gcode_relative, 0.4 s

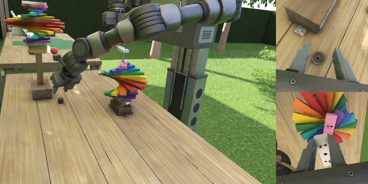R 401 0 282, 6 23 -97, -97 25 0, 23. L 584 -162 61, 2 -67 -75, -100 -3 0, 42. Base. Camera 952 721 427, -64 -68 -36, -74 66 9

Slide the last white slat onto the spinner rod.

T1 G91 G1 X-6.9 Y1.1 Z-16.0 A0.0 B0.0 C0.0 S0.0
T2 G91 G1 X0.1 Y-0.1 Z-22.7
